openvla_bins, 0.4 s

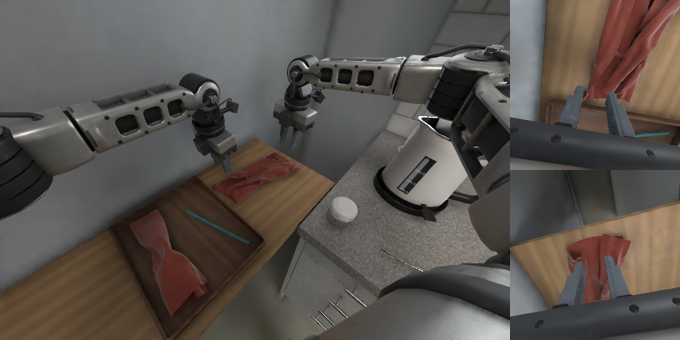R 103 -86 594, -6 72 69, 70 53 -49, 28. L -90 -15 523, 8 64 77, 70 52 -50, 32. Base. Head -22 45. Camera 444, 0 -71 -71

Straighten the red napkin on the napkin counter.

141 145 120 144 126 151 63 135 144 128 131 138 142 83 128 128 128 128 128
